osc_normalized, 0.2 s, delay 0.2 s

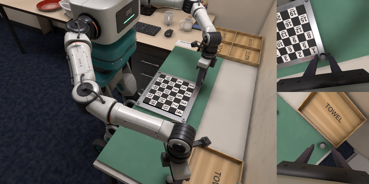R 562 -467 74, 0 0 -100, 57 -82 0, 76. L 525 88 56, 0 -1 -100, 14 99 -1, 41. Base. Camera 586 -760 788, -32 62 -72, 89 45 -1

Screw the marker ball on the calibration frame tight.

[0.000, 0.000, 0.000, 0.000, 0.000, 0.000, -0.18, 0.000, 0.000, 0.000, 0.001, 0.000, 0.370, 0.36, 0.000, 0.000, 0.000]
